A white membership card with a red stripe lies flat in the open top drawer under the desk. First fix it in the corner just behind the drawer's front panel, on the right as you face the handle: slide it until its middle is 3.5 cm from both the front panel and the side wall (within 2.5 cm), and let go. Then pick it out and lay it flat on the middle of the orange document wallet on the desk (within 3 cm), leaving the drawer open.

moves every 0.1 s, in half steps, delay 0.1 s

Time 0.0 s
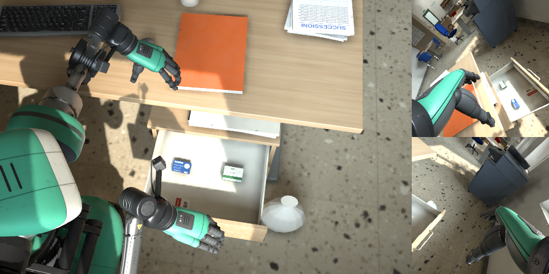C563 R492755318501600500599499484096t515488623i521606624m504606625r487607622l472604602e446752253 L465750419500600500401500517096t515512623i521394624m504394625r487393622l472396602e408771457

hold
Lm500502500
Li498500500m500519499r500511501l500502501
Li496500500m500544485r500542494l502524507
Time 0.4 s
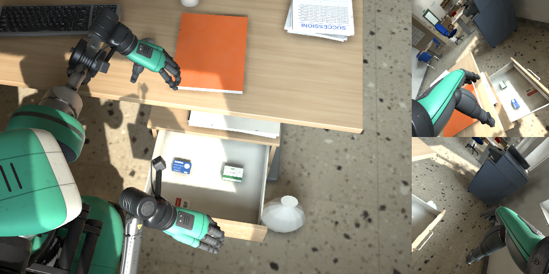C563 R492755318501600500599499484096t515488623i521606624m504606625r487607622l472604602e446752253 L465750419500600500401500517096t515512623i521394624m504400625r488396622l472396603e408771457

Li495500500m501554462r502563467l506554496
Lm502540457r503549448l507560468
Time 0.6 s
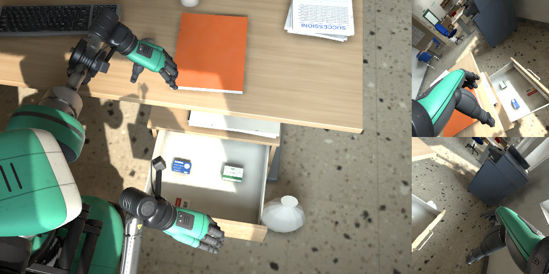C563 R492755318501600500599499484096t515488623i521606624m504606625r487607622l472604602e446752253 L465750419500600500401500517085t515512623i518395624m504429616r487424619l473412608e408771457

Li498500500m502516470r502522458l505537455
Lm501504488r501503481l501510466
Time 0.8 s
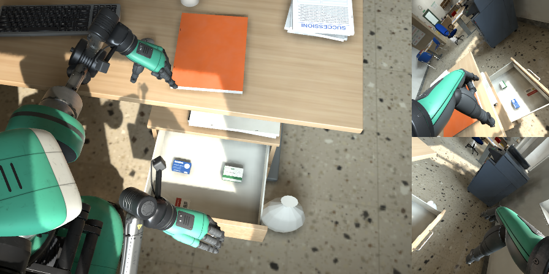C563 R492755318501600500599499484096t515488623i521606624m504606625r487607622l472604602e446752253 L465750419500600500401500517072t515512623i516396624m505455585r490460580l478459585e408771457

Lm500501494l500500486
Lm500500496r500500498l500498495
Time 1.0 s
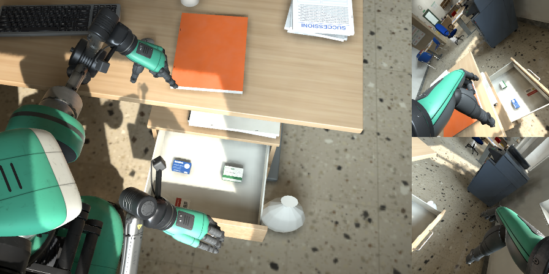C563 R492755318501600500599499484096t515488623i521606624m504606625r487607622l472604602e446752253 L465750419500600500401500517072t515512623i515395624m506456578r490461571l478462563e408771457

Lm500500497r500499496l501499497
L502500498r500499496
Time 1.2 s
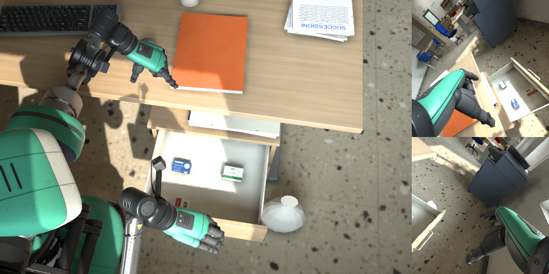C563 R492755318501600500599499484096t515488623i521606624m504606625r487607622l472604602e446752253 L465750419500600500401500517072t515512623i515394624m506456575r490460570l479461561e408771457

L505502495r500500498l500500499
L509504492498502502500r500500499
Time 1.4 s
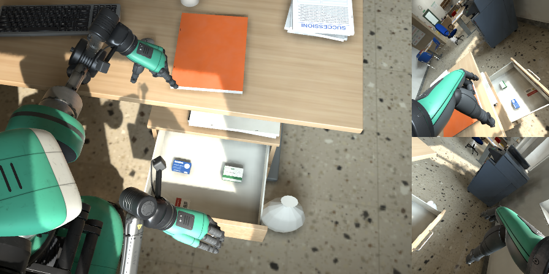C563 R492755318501600500599499484096t515488623i521606624m504606625r487607622l472604602e446753253 L465750418500600500401500517072t515512623i515394624m506456575r490460567l479461560e408771457

L512506488e510500498
L515508485498504502500e514500497
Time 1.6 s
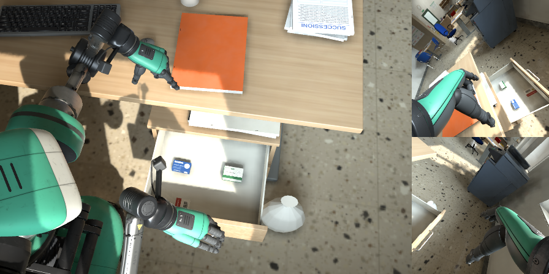C563 R492755318501600500599499484096t515488623i521606624m504606625r487607622l472604602e446753253 L466751417499600499402499517072t515512623i515394624m506456575r490460567l479461560e408771457

L519508480498504502500e514498497
L522510477496504503500e512496498
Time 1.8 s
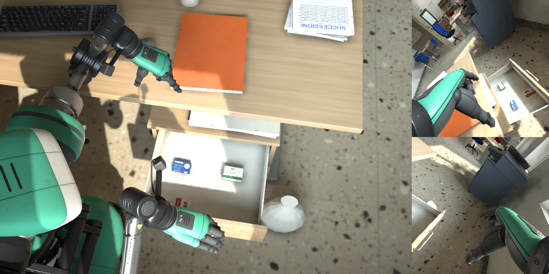C563 R492755318500600500599499484096t515488623i521606624m504606625r487607622l472604602e446753253 L468752415498600498402498519072t515512623i515394624m506456575r490460566l479461560e411770457

L524512475496504503500e514496497
R498500498 L525518471497504505500e516496497
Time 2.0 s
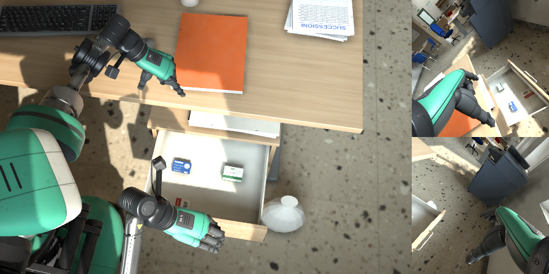C563 R492755318501600500599499484096t515488623i521606624m504606625r487607622l472604602e446752253 L470753413497600497402497520072t515512623i515394624m506456575r490460566l479461560e411770457

L527520469497504505500e516494497
L528520466497504505500e516494497
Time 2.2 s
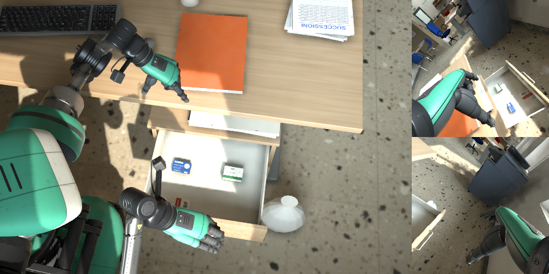C563 R492755318501600500599499484096t515488623i521606624m504606625r487607622l472604602e446752253 L473755409494600496403495522072t515512623i515394624m506456575r490460566l479461560e413769456

L528524466495504507500e516494497
L530526464495504507500e516492497
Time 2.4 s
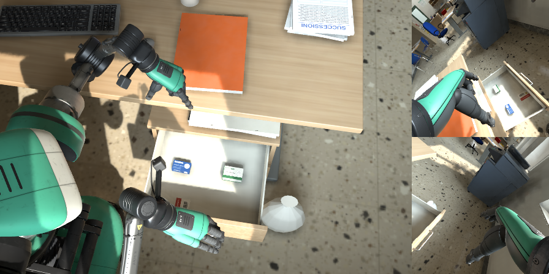C563 R492755318501600500599499484096t515488623i521606624m504606625r487607622l472604602e446752253 L476758405492600495403493523072t515512623i515394624m506456575r490460566l479461560e415768456

L530532464497502507500e516496497
L530534464499502506500e519492494
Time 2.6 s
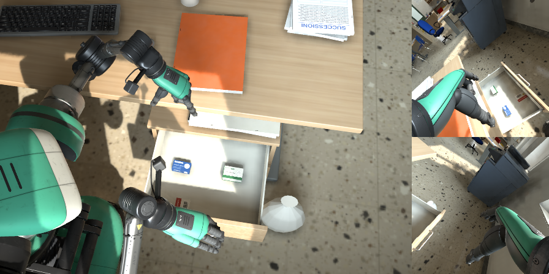C563 R492755318501600500599499484096t515488623i521606624m504606625r487607622l472604602e446752253 L478760403489599494403491524072t515512623i515394624m506456575r490460566l479461560e416767456

L528536464498500509500e516492497
L526540467498500509500e517490495
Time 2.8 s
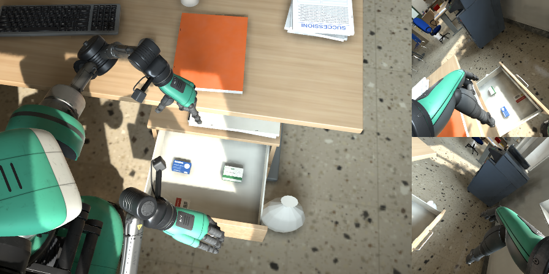C563 R492755318501600500599499484096t515488623i521606624m504606625r487607622l472604602e446752253 L482765398485599494404487525072t515512623i515394624m506456575r490460566l479461560e418765455

L527546469498500509500e512492498
L525548471500498508500e512490498
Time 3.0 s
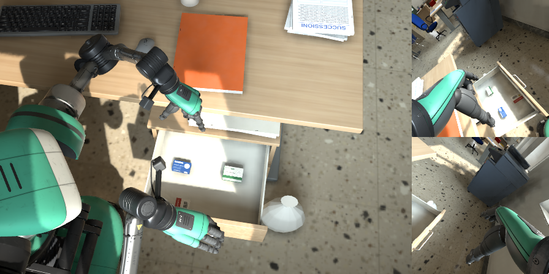C563 R492755318501600500599499484096t515488623i521606624m504606625r487607622l472604602e446753253 L485770395482598494405484525072t515512623i515394624m506456575r490460566l479461560e420764455

L524550475500496508500e510490498
L521552480500494508500e506486499
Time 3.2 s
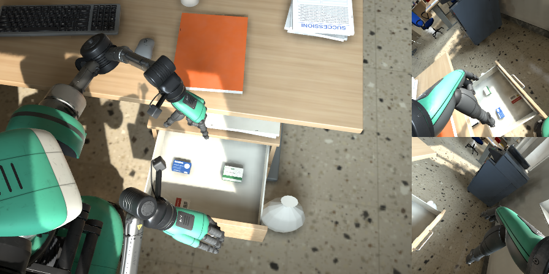C563 R492755318501600500599499484096t515488623i521606624m504606625r487607622l472604602e446753253 L486774393479598494405481524072t515512623i515394624m506456575r490460566l479461560e421763455

L519556484500494510500e506484499
L516558489500494510500e504484499
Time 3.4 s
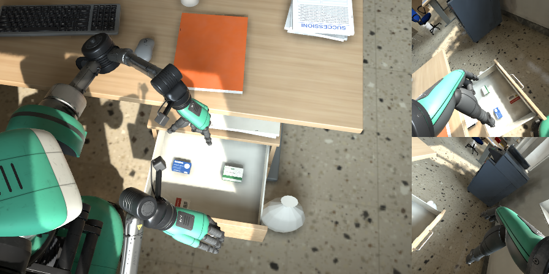C563 R492755318501600500599499484096t515488623i521606624m504606625r487607622l472604602e446752253 L489781390475597493405477522072t515512623i515394624m506456575r490460566l479461560e422762455

L513562493500492510500e498486502
L510562498500490508500e494486503
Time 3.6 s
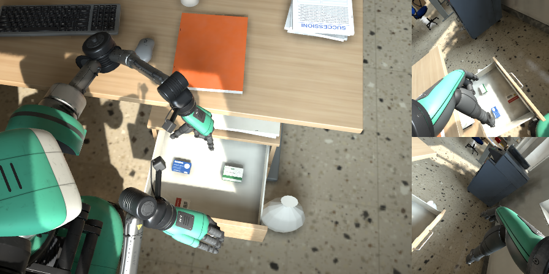C563 R492755318501600500599499484096t515488623i521606624m504606625r487607622l472604602e446752253 L490788390471595492406473519072t515512623i515394624m506456575r490460566l479461560e422761455

L507562503501490508500e496486503
L505562507501490508500e494488503
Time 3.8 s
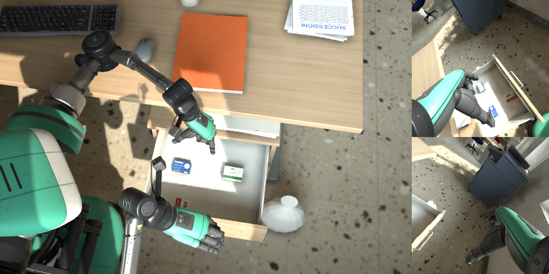C563 R492755318501600500599499484096t515488623i521606624m504606625r487607622l472604602e446753253 L491794390468594492406470516072t515512623i515394624m506456575r490460566l479461560e422759455

L502562512501490508500e494490503
L499562514500488510500e493490503
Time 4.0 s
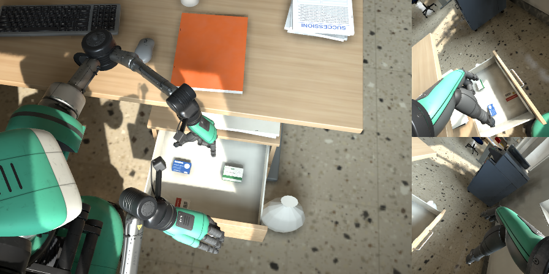C563 R492755318501600500599499484096t515488623i521606624m504606625r487607622l472604602e446752253 L491801391466593491407467512072t515512623i515394624m506456575r490460566l479461560e421758455

L497562515500488508500e493494503
L495558517501488508500e491494506
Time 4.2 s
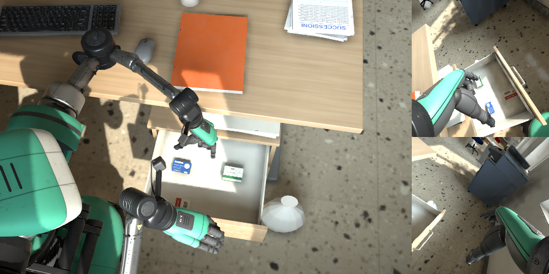C563 R492755318501600500599499484096t515488623i521606624m504606625r487607622l472604602e446752253 L491807392463592489407463508072t515512623i515394624m506456575r490460566l479461560e421757455

L492558520501490508500e493496503
L492552520500490508500e491496506
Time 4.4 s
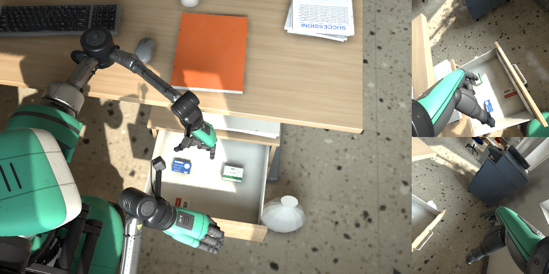C563 R492755318500600500599499484096t515488623i521606624m504606625r487607622l472604602e446753253 L490813394460591488408460505072t515512623i515394624m506456575r490460566l479461560e420757456

L490550520499488506500e491496504
L489548518501488506500e493498505
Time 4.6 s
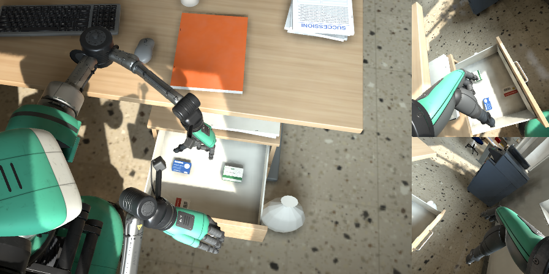C563 R492755318501600500599499484096t515488623i521606624m504606625r487607622l472604602e446752253 L489817396459590487409458502072t515512623i515394624m506456575r490460566l479461560e420757456

L487544519501490506500
L487538517499492504500
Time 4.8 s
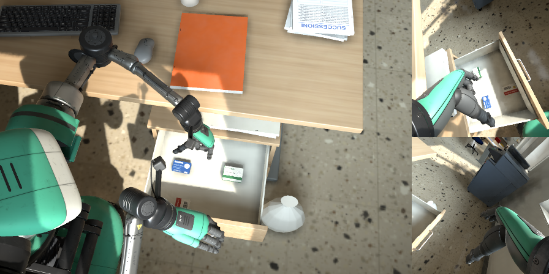C563 R492755318501600500599499484096t515488623i521606624m504606625r487607622l472604602e446752253 L488822398457589485410456498072t515512623i515394624m506456575r490460566l479461560e419757456

L487534515499494504500
L488530512501494504500
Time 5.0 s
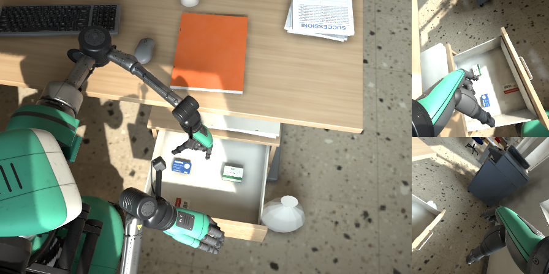C563 R492755318501600500599499484096t515488623i521606624m504606625r487607622l472604602e446753253 L486827400456588483411454496072t515512623i515394624m506456575r490460566l479461560e417757457

L490526512501494504500
L492522510500494502500
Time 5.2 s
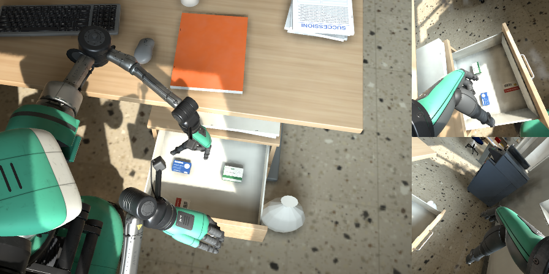C563 R492755318501600500599499484096t515488623i521606624m504606625r487607622l472604602e446753253 L485829401455588483412454494072t515512623i515394624m506456575r490460566l479461560e417757457

L493516507500496502500
L495510505
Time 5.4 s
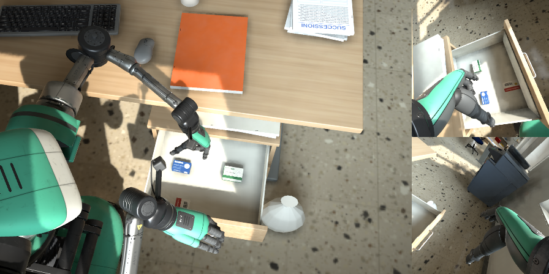C563 R492755318501600500599499484096t515488623i521606624m504606625r487607622l472604602e446753253 L484832402454587482412453492072t515512623i515394624m506456575r490460566l479461560e416757457

L496506503500498500500
hold
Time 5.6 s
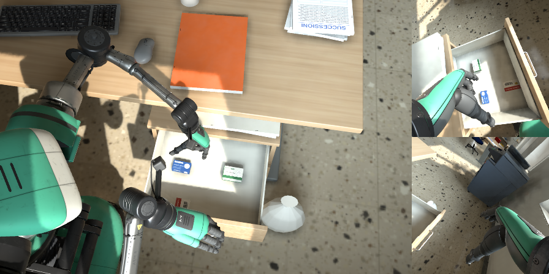C563 R492755318501600500599499484096t515488623i521606624m504606625r487607622l472604602e446753253 L484833402454587482412452492072t515512623i515394624m506456575r490460566l479461560e416757457

hold
L500500500
hold
L498500500t500498500i500501500
L486512501499502496500t500493502i500507502
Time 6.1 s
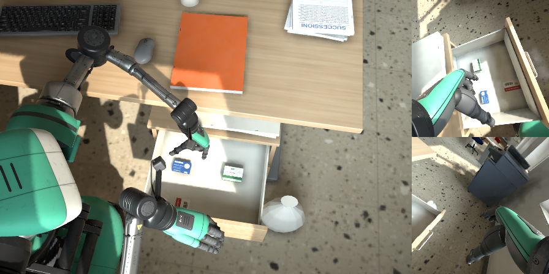C563 R492755318501600500599499484096t515488623i521606624m504606625r487607622l472604602e446753253 L484833402455587481412453491072t515512623i515394624m506456575r490460566l479461560e416757457

L467526500498504488500t500488501i500512501
L453546499496504478500t500487500i500515497
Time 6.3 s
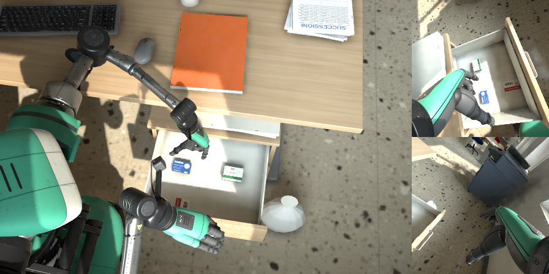C563 R492755318501600500599499484096t515488623i521606624m504606625r487607622l472604602e446753253 L483834402455588482412453492068t515510624i515397624m506456575r490460566l479461560e415757457

L447560498492504471500t500489496i500512494
L451572491490506467500t500491491i500511486
